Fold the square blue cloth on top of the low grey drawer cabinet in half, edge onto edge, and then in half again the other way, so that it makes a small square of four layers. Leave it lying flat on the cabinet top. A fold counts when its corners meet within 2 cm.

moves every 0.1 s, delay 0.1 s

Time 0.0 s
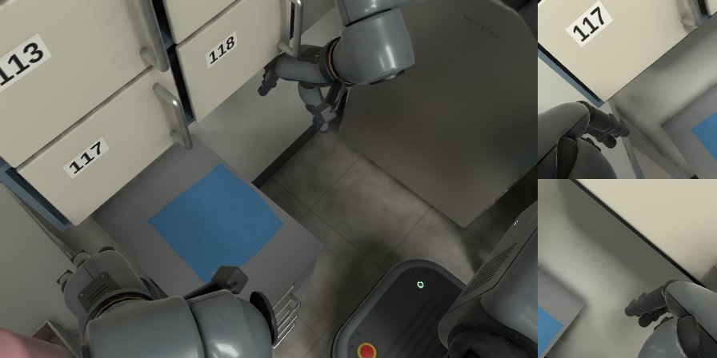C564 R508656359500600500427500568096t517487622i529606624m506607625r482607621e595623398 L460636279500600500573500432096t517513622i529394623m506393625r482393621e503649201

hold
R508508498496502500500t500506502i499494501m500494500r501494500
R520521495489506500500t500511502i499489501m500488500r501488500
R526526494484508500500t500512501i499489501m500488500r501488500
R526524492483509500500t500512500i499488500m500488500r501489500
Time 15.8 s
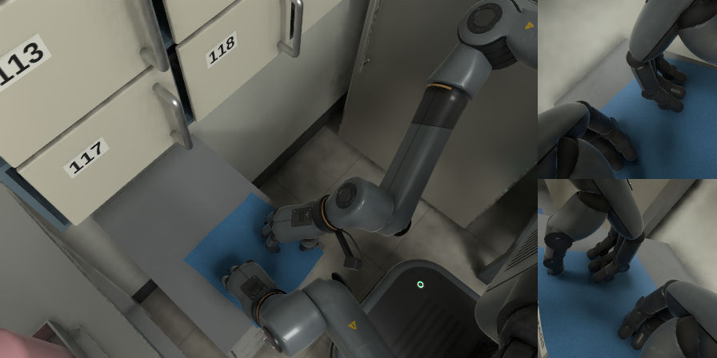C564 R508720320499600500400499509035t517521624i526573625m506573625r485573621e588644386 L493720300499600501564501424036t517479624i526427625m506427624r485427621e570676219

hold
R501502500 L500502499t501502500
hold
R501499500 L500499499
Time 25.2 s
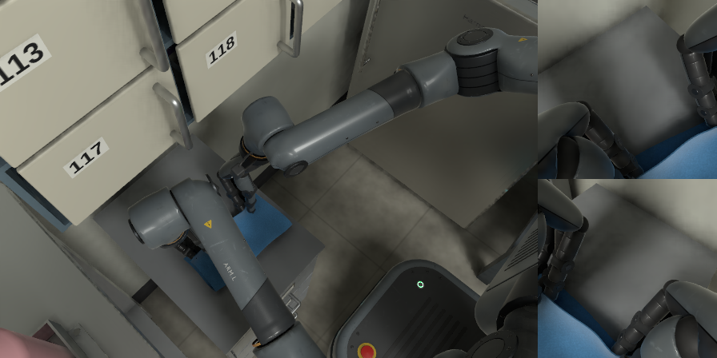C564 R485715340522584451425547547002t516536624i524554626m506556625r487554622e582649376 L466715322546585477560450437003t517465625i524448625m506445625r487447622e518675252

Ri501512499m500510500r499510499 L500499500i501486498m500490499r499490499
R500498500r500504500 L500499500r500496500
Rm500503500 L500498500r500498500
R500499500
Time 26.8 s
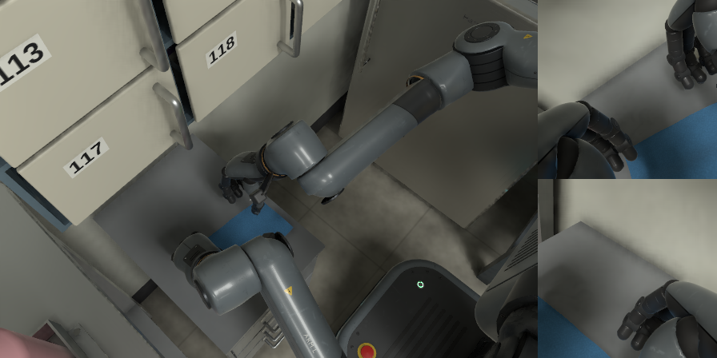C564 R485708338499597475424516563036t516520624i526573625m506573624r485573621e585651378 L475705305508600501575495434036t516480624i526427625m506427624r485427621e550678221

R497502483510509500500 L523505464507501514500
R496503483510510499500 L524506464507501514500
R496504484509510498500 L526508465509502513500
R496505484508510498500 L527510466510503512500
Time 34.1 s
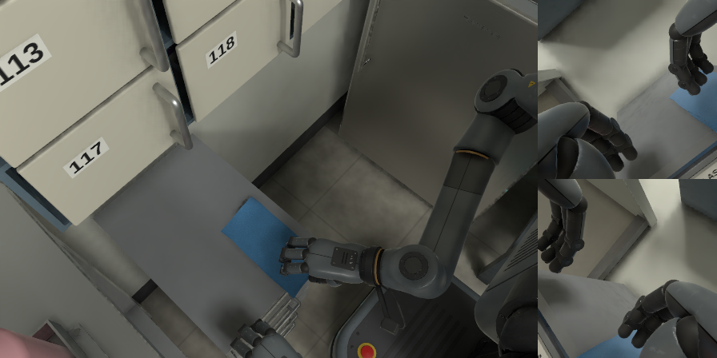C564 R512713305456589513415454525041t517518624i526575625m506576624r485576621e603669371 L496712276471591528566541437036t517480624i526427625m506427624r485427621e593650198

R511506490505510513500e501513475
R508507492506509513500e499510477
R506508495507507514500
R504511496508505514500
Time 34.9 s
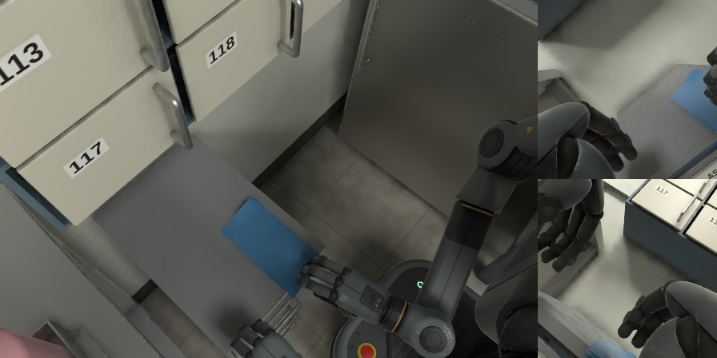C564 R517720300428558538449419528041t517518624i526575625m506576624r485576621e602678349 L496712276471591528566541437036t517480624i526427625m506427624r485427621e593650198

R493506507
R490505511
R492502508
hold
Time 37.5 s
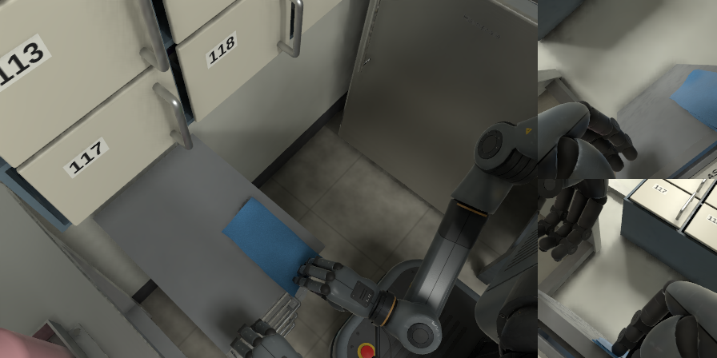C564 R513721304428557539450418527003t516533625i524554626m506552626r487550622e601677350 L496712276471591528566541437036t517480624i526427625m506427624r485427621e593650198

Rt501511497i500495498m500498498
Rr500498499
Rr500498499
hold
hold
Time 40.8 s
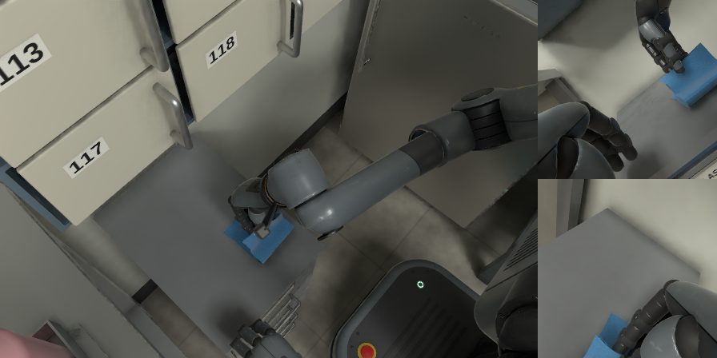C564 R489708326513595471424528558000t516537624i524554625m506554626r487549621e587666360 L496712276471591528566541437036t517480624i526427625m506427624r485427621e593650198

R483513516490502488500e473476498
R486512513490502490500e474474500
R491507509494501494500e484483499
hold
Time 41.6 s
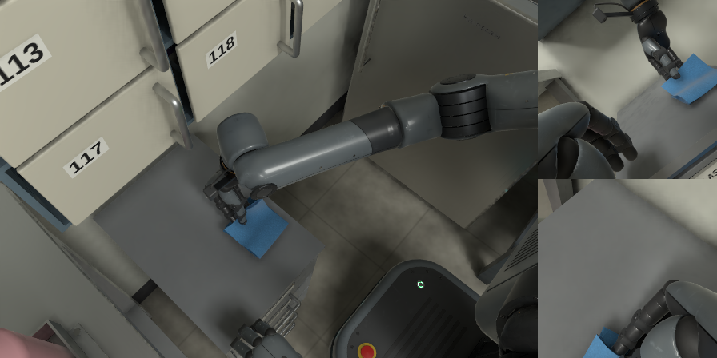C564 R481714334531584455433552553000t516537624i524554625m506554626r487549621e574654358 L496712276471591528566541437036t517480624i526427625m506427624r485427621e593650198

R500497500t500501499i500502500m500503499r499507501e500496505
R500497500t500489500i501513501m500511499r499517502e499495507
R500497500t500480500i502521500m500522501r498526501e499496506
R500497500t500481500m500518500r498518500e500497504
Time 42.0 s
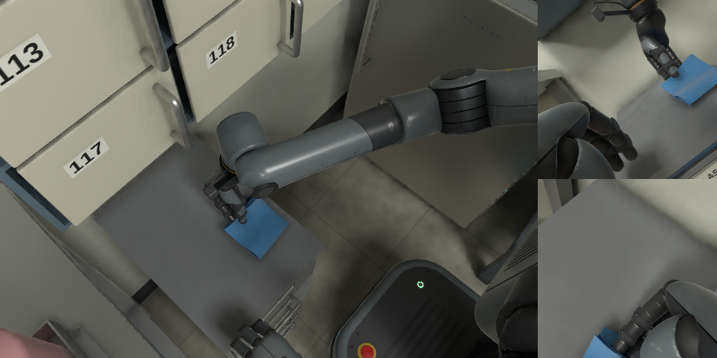C564 R481713334531584456433552553011t516532624i525560626m506560625r486560622e574653359 L496712276471591528566541437036t517480624i526427625m506427624r485427621e593650198

R500497500i501513498m500513499r499509499
R501497500i501506499m500505499r500505499
R500497501
R497497503501500501500i500501500
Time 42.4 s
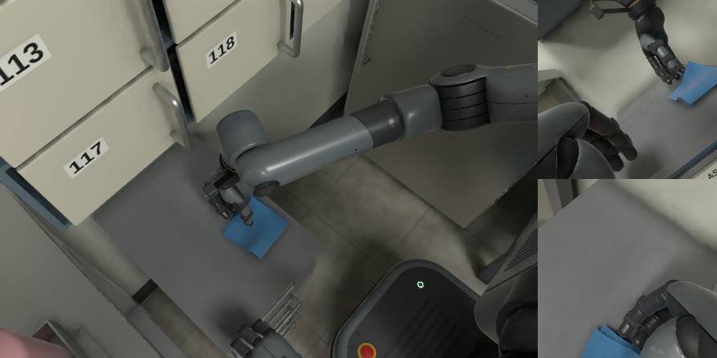C564 R482712334531584456433552553043t516517624i526577625m506577625r485575621e574652361 L496712276471591528566541437036t517480624i526427625m506427624r485427621e593650198

R495496504502500503500
R496493503504499505500
R499490502507499507500
R502489501509500509500
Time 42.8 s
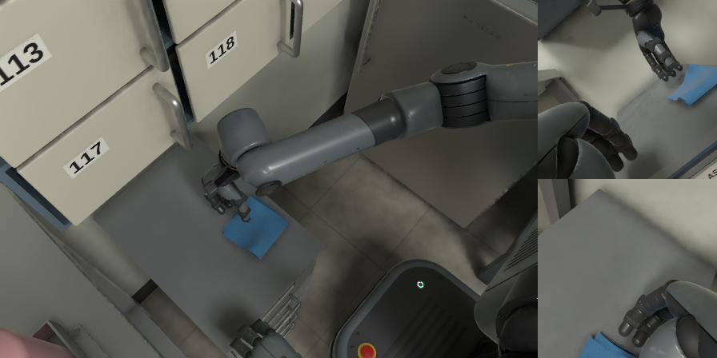C564 R480709335526588460430546554044t516516624i526577625m506577625r485577621e574652362 L496712276471591528566541437036t517480624i526427625m506427624r485427621e593650198

R505492499510500510500
R511496499512501510500
R517499499513501509500
R520501499513501507500
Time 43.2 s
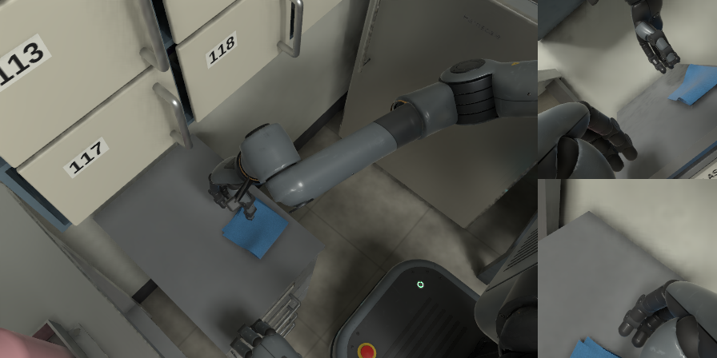C564 R482707336511596476425524561044t516516624i526577625m506577625r485577621e580656366 L496712276471591528566541437036t517480624i526427625m506427624r485427621e593650198

R520504499513502506500
R519507498514504505500
R517509498513504504500
R511506498508503502500
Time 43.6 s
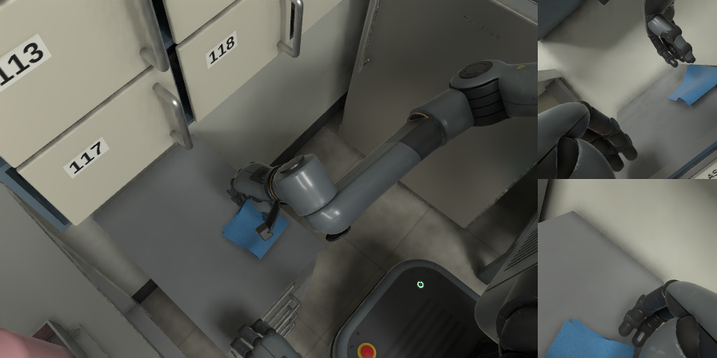C564 R491708336501600495426504567044t516516624i526577625m506577625r485577621e587661369 L496712276471591528566541437036t517480624i526427625m506427624r485427621e593650198

hold
R500501500500500500500
hold
R500500500
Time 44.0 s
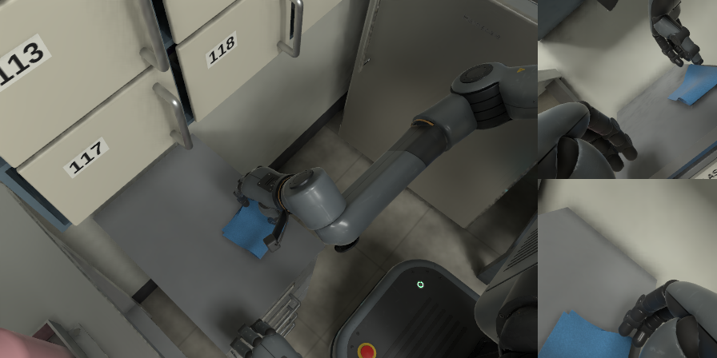C564 R492710336500600500427500569044t516516624i526577625m506577625r485577621e588662368 L496712276471591528566541437036t517480624i526427625m506427624r485427621e593650198

R500501500
R499508501
R498515501e499500499
R498517501
R499516500
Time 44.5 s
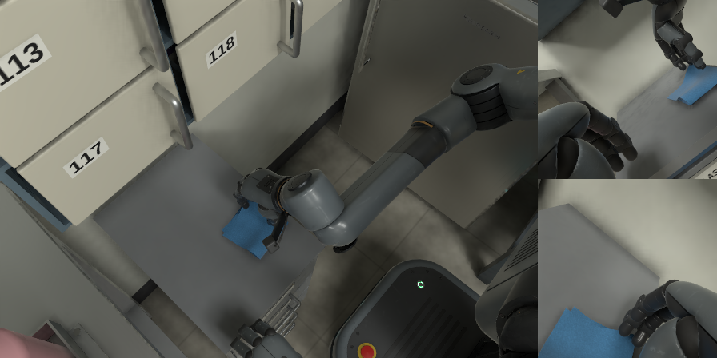C564 R492713336500600500427500569044t516516624i526577625m506577625r485577621e588662368 L496712276471591528566541437036t517480624i526427625m506427624r485427621e593650198

R500514500
R500511500
R501506500
R501503501
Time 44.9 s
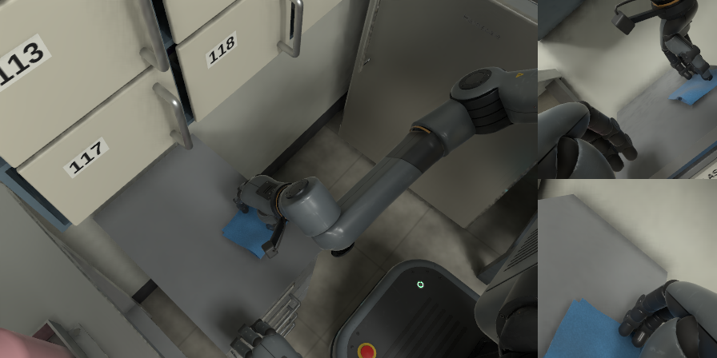C564 R491719336500600500427500569044t516516624i526577625m506577625r485577621e588663367 L496712276471591528566541437036t517480624i526427625m506427624r485427621e593650198

Rt501500499
hold
R501502501
R501494500t501500500
R501484500
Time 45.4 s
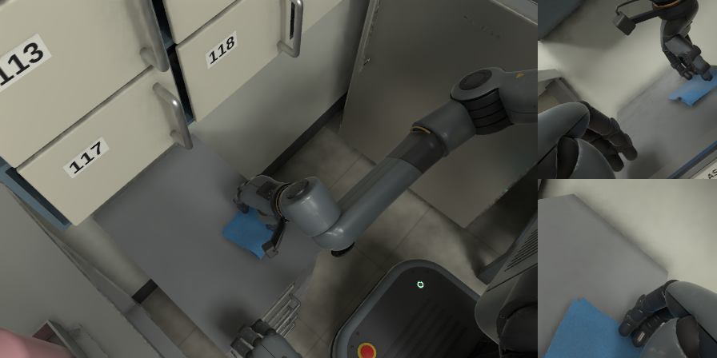C564 R491719336500600500427500568044t516516623i526577625m506577625r485577621e588663367 L496712276471591528566541437036t517480624i526427625m506427624r485427621e593650198

R503475499500499500500
R506472497500498500500e501494510
R505482498
R502494500
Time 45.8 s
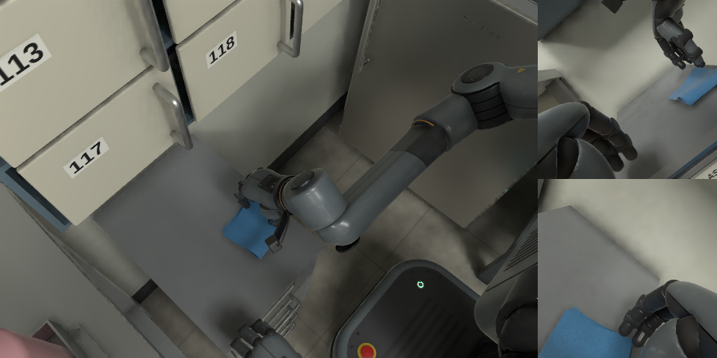C564 R493710335500600500426500568044t517516623i526577625m506577625r485577621e589662369 L496712276471591528566541437036t517480624i526427625m506427624r485427621e593650198

hold
hold
R512491495501497500500
R525482491501495501500
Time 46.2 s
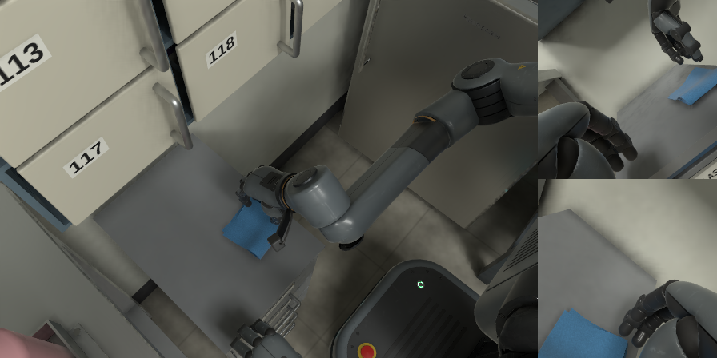C564 R494708335500600500426500567044t517516623i526577625m506577625r485577621e589661370 L496712276471591528566541437036t517480624i526427625m506427624r485427621e593650198

R530482489501494501500
R530486488501494501500
R530489486502495502500e515502509
R530491485502495502500e514501508
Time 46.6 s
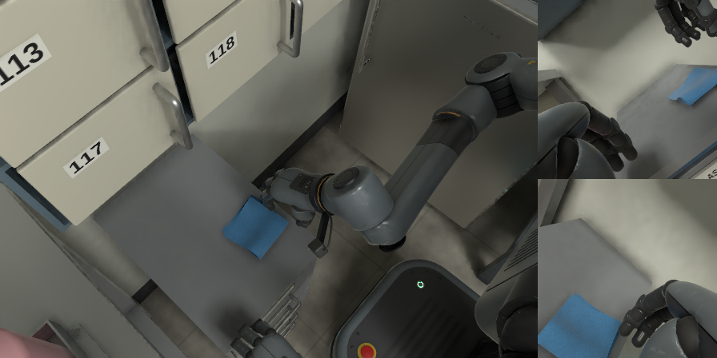C564 R507700330497600502420497560044t517516623i526577625m506577625r485577621e596663375 L496712276471591528566541437036t517480624i526427625m506427624r485427621e593650198

R531493484502496502500e513503505
R530495484502496503500e512504503
R518497489
R506499496501499500500
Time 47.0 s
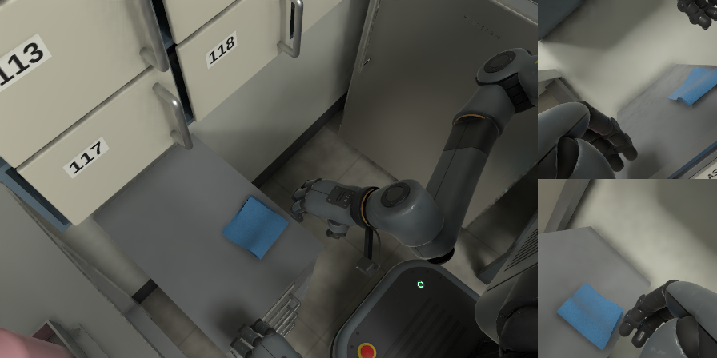C564 R519697324492600504417491555044t517516623i526577625m506577625r485577621e602664378 L496712276471591528566541437036t517480624i526427625m506427624r485427621e593650198

hold
hold
R500500501
hold
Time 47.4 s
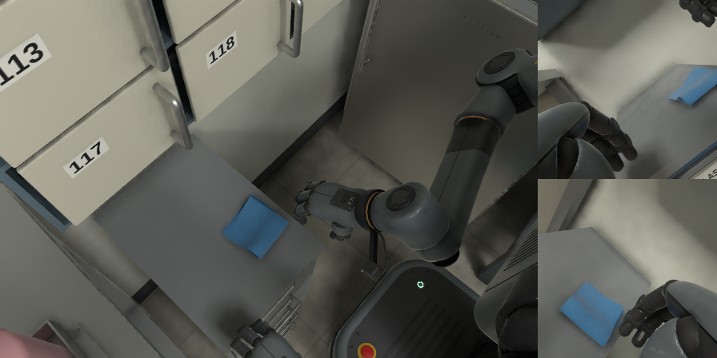C564 R520697323493600505417491554044t517516623i526577625m506577625r485577621e602664377 L496712276471591528566541437036t517480624i526427625m506427624r485427621e593650198

hold
hold
hold
hold
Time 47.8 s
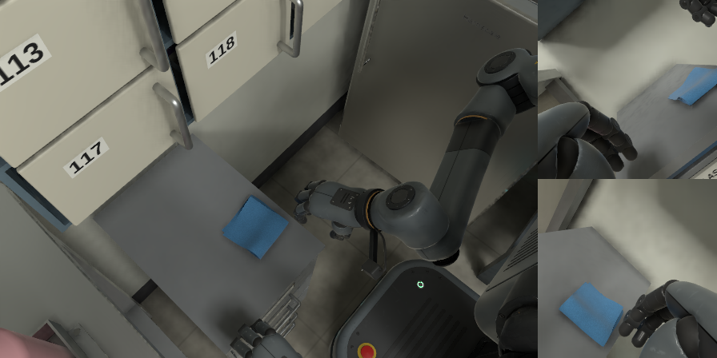C564 R520697323493600505417491554044t517516623i526577625m506577625r485577621e603664378 L496712276471591528566541437036t517480624i526427625m506427624r485427621e593650198

hold
hold
hold
hold
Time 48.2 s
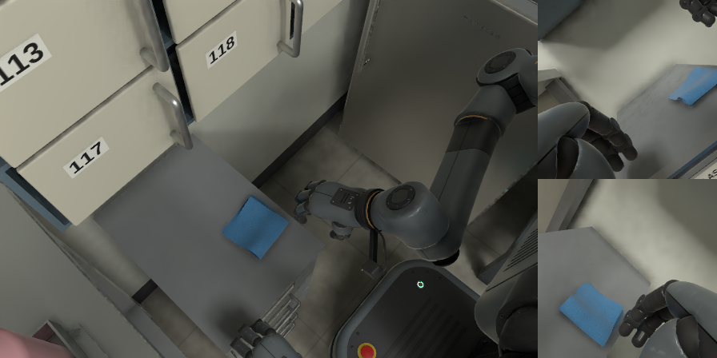C564 R520697323493600505417491554044t517516623i526577625m506577625r485577621e603664378 L496712276471591528566541437036t517480624i526427625m506427624r485427621e593650198

done
